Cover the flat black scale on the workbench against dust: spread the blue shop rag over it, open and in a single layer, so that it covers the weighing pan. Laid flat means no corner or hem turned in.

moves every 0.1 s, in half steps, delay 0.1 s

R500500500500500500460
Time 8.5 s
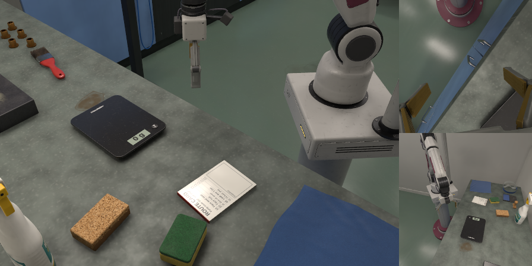C542 R498644477500600500506500400144

R504500494500502500460
R510498484500506500460
R524496466500516500500
R540492443500524500500
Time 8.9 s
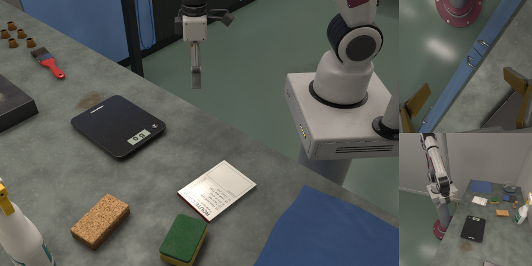C542 R499644475500600500502500400135

R556492422500534500460
R568488406500540500460
R574488396500544500460
R576488390497546499460
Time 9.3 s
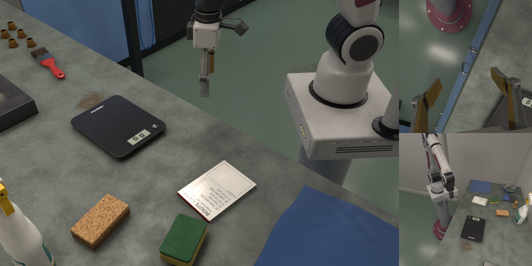C542 R510642460499600501480501402091

R575492389497548499460
R578494390497548499470
R578498390497548499500
R578498390497548499500
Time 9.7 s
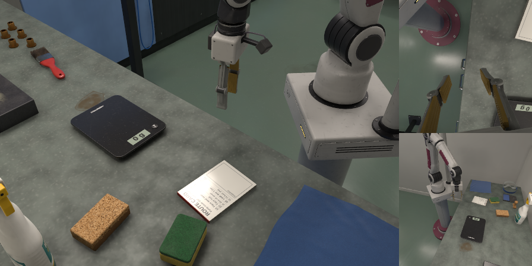C542 R523641441499600501454500411060

R577500388497548499500
R577500388497548499500
R579500387497548499500
R580500389496548497500
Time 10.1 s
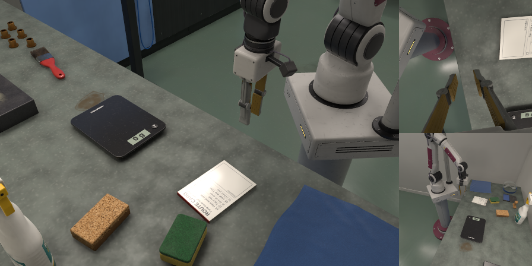C542 R536641422499600501431500428036

R578504390496548497500
R577508388496548497500
R575520389497548499500
R576530390497548499500
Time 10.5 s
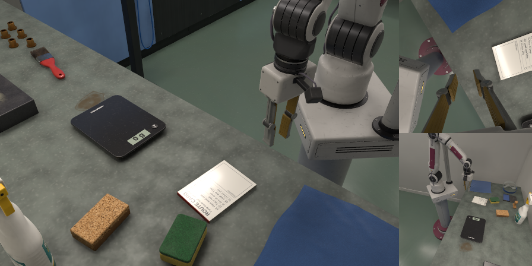C542 R549643403499600501413500450036

R573538397497544499500
R566542406497540499500
R552538424496532497500
R538528444496524497500
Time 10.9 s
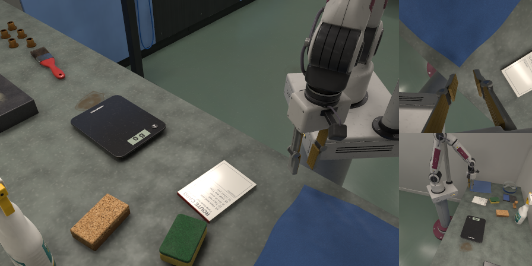C542 R560649388499600501404499472036

R521518466497514499500
hold
R504504494499502498500
hold
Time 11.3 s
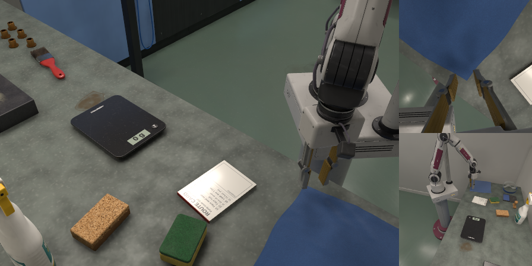C542 R563651383499600500402499478036

hold
R500500500500500500500
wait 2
R501508497
R501520497
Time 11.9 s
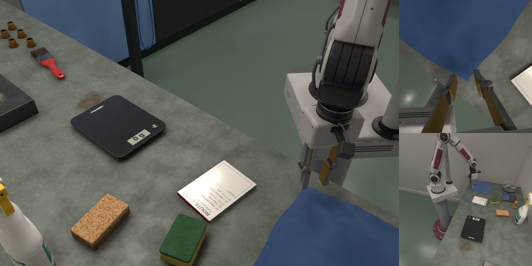C542 R563651383500600500402500479036

R503536496
R503546496
R503550496
R501546497
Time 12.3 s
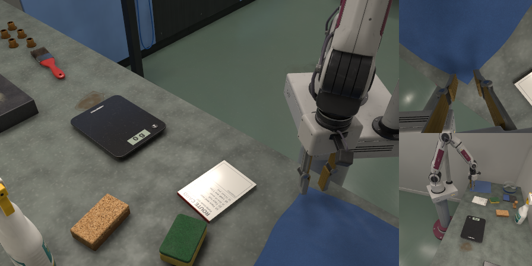C542 R563656383500600500402500479036

R501536497
R500522500
R500520500
hold
hold
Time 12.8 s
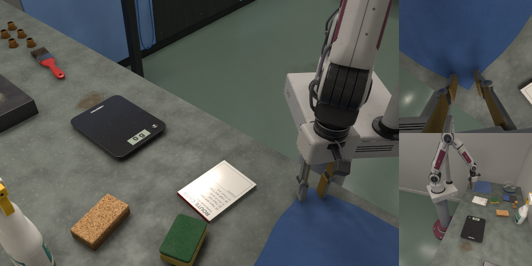C542 R563661382500600500402500479036

R502520499500500500490
R502520499500500500490
R500520500500500500490
hold
R500520500500500500490
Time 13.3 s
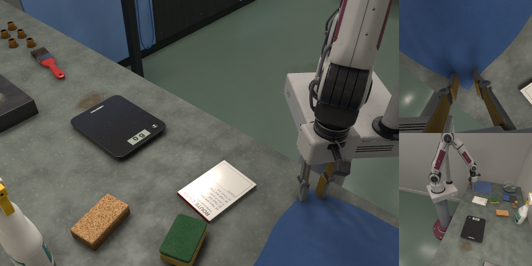C542 R563661382500600500402500479027

R501520502500500500490
R501518502500500500490
R502518504500500500491
R501518502500500500492
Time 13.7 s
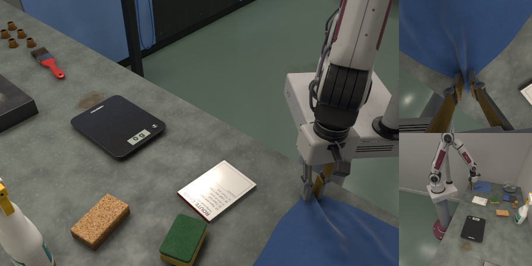C542 R563661382500600499402500479008

hold
R501514502502500499495
hold
hold
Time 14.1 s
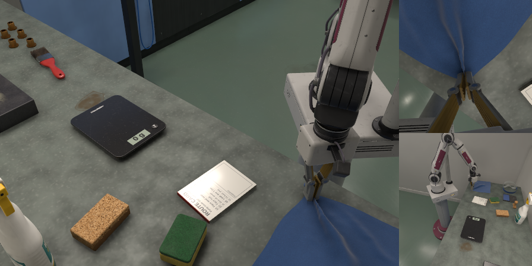C542 R563662382500600500402500479002

R496508506
R492498511500496500500
R480478523501492502500
R466456532502486504500
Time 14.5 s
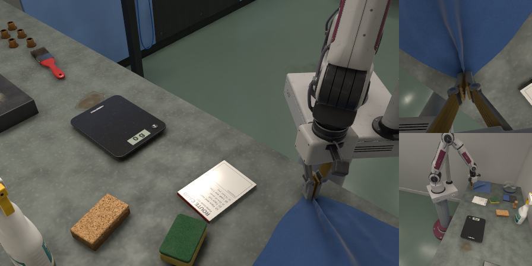C542 R562661383500600500403500477002

R450434544504482505500
R437424554504476505500
R424426563504472505500
R414436570505470506500
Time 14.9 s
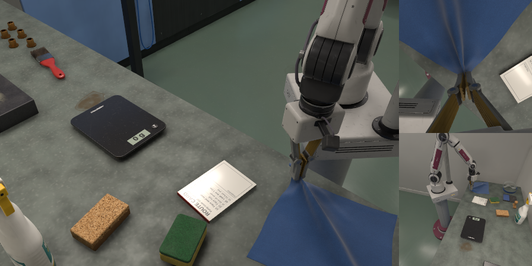C542 R552649392498600501407498464002

R404456572508468507500
R396472574508468507500
R389486573508466507500
R384494573508466507500
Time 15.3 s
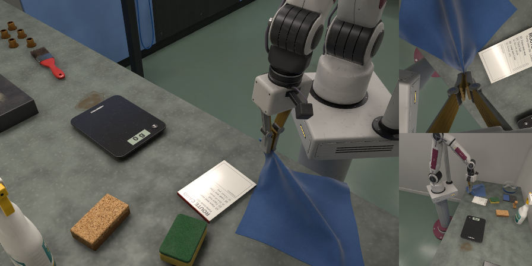C542 R535643404494600503415497448002

R381500570509466509500
R378502565511466508500
R375502559511466508500
R373500554511466508500
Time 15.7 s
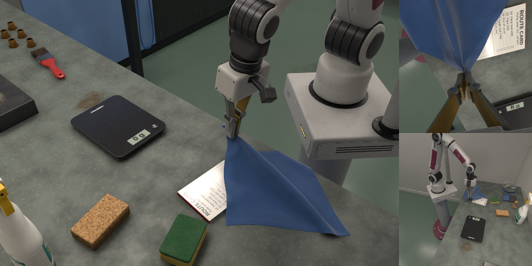C542 R515643415490599506427497432002

R371500550509468509500
R369502547508470507500
R377502539508472507500
R391502532508476507500
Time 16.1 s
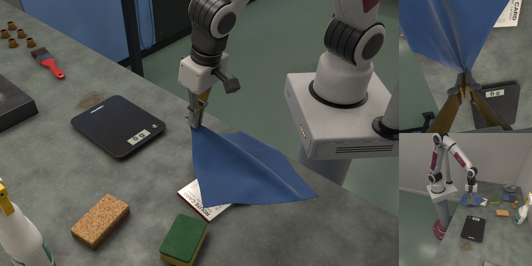C542 R494643424485599508441498419002

R418500524507482505500
R443500516504488505500
R469500508504494503500
hold
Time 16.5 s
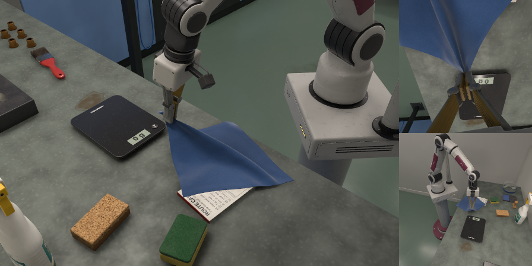C542 R482643427482598510448499415002

hold
hold
hold
R488502499500496500500
R471502500503494501500
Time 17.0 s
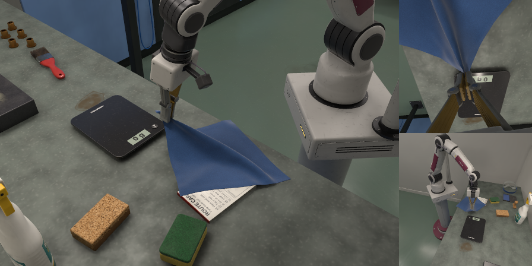C542 R482643427482598510448500415002

R444500504504488503500
R420500509506486504500
R396502514506484504500
R380504522507484505500
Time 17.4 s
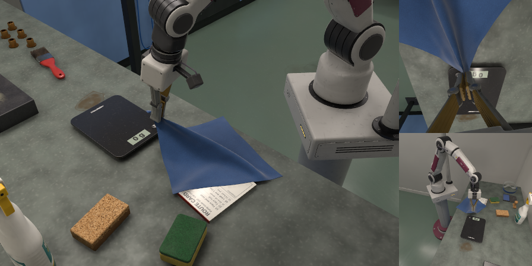C542 R474643428481597511453501412002

R372510530505486506500
R370516540506490508500
R375524549504496509500
R379530558505502511500
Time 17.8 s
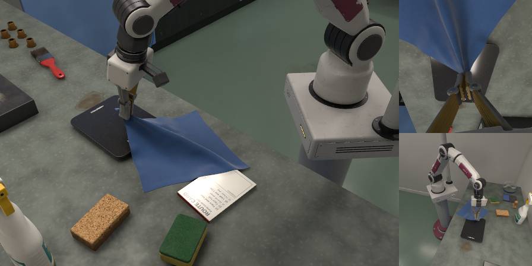C542 R450645433477597513460503408002

R387534569503506512500
R393538578502510513500
R402538582501512511500
R411538582501512511500
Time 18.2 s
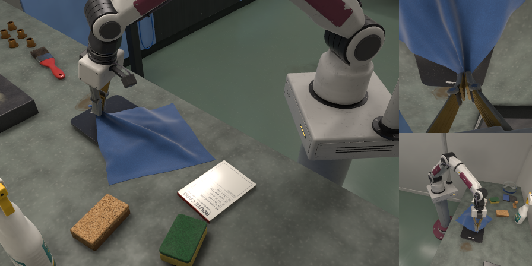C542 R431651445473595516457503410002

R424540574501512511500
R438542561500510509500
R455540541
R471538527
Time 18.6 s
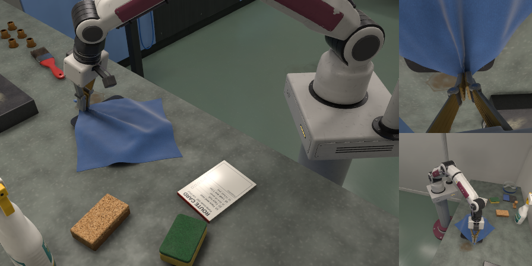C542 R419657457470594517451500413002

R482532513
R490522507
hold
hold
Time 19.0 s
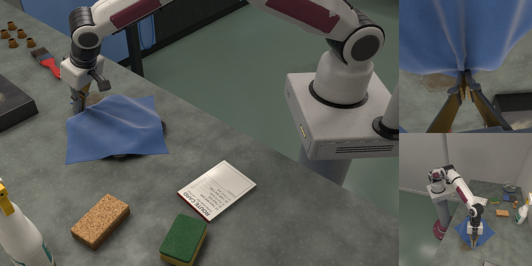C542 R416661459469593517450500413002

hold
R501514502502500499538
hold
hold
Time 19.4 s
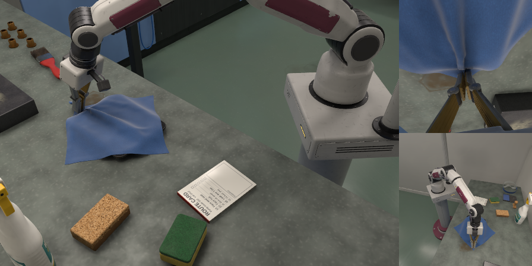C542 R416661459469593518451500413002

hold
hold
hold
hold
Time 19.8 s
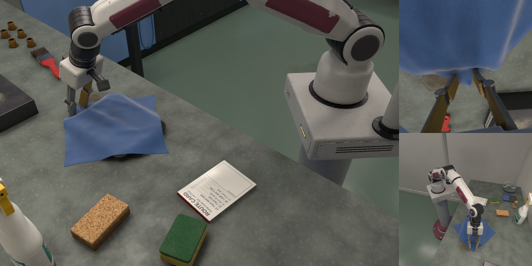C542 R415660459468593518451500413039

R498518505
R491516509
R491510509
R496500506500500500500
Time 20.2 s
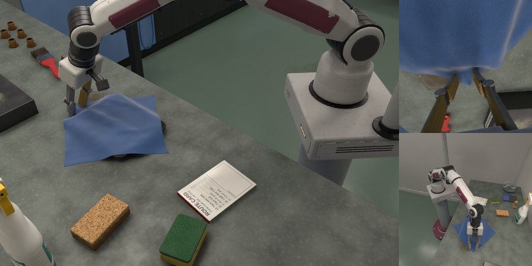C542 R414660460469593518451500413038

R507480501499500503500
R516456497
R531430490497500504500
R545416487
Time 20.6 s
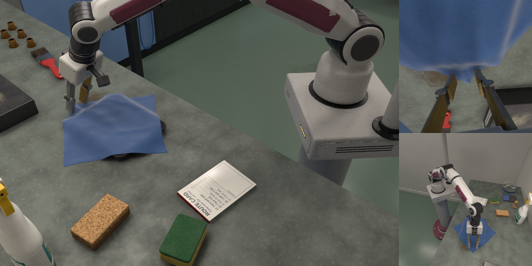C542 R416655460467593517451498413040

R564412485496498502500
R577412485495498498500
R583420485494498496500
R577430485494498496500
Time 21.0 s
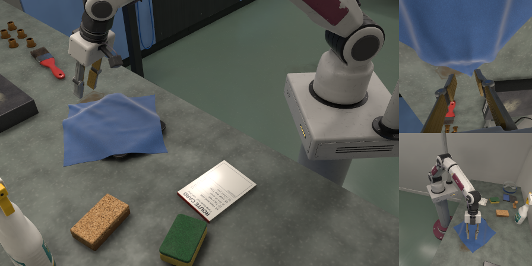C542 R428640457466593514452496413040

R563446488494500496500
R545462492
R526478494
hold
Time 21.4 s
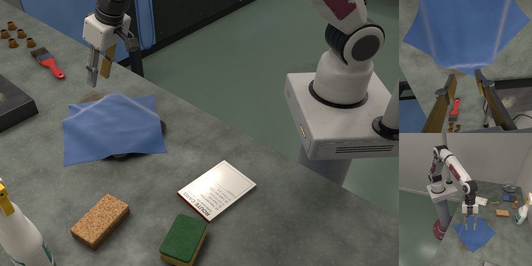C542 R437632455467594512452494413040

hold
hold
hold
hold
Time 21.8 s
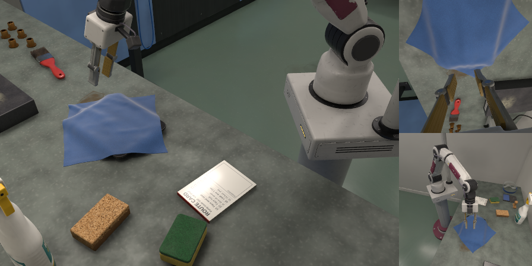C542 R437632455468594512452494413040

hold
hold
hold
hold
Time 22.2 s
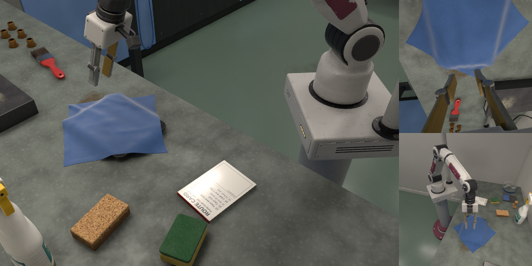C542 R437632455468594512452494413040

hold
hold
hold
hold
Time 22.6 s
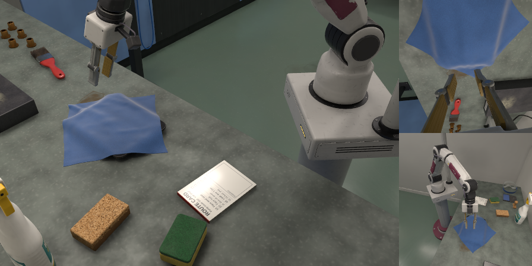C542 R437632455468594512452494413040

done
